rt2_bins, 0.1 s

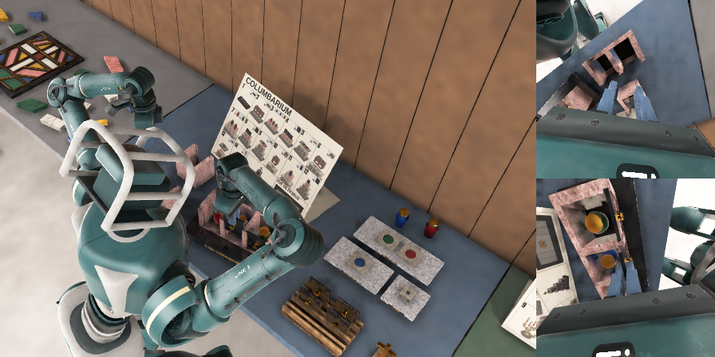R 302 -9 140, 0 0 -100, -90 -43 0, 5. L 216 304 221, 0 0 -100, 49 87 0, 31. Base. Camera -144 -752 1308, 39 53 -75, 83 -56 4

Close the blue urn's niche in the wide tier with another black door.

0 129 128 126 128 128 128 255 128 128 128 128 128 128 183 128 128 128
